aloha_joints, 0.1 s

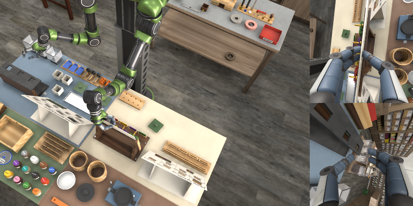R joints 40 -6 126 0 -100 0, 444 -527 1057, 66 -55 -50, 38 -32 86, 32, tips 0 -25 145, 12 23 146, -12 24 147. L joints -2 38 93 -24 -104 159, 634 302 1181, -27 45 -85, 96 4 -29, 0, tips 0 8 145, 12 -7 146, -12 -6 147. Torso joints 726. Base. Camera 1132 732 2602, -46 -17 -87, -48 88 8
[-0.040, 0.665, 1.621, -0.410, -1.823, 2.783, 0.00, 0.000, 0.008, 0.145, 0.012, -0.007, 0.146, -0.012, -0.006, 0.147, 0.706, -0.099, 2.201, 0.007, -1.753, -0.007, 0.25, 0.000, -0.025, 0.145, 0.012, 0.023, 0.146, -0.012, 0.024, 0.147, 0.726, 0.000, 0.000, 0.000]

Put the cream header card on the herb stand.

[-0.038, 0.656, 1.615, -0.404, -1.819, 2.787, 0.00, 0.000, -0.002, 0.140, 0.012, 0.003, 0.141, -0.012, 0.004, 0.142, 0.707, -0.099, 2.201, 0.007, -1.753, -0.007, 0.25, 0.000, -0.025, 0.146, 0.012, 0.023, 0.146, -0.012, 0.024, 0.147, 0.726, 0.000, 0.000, 0.000]
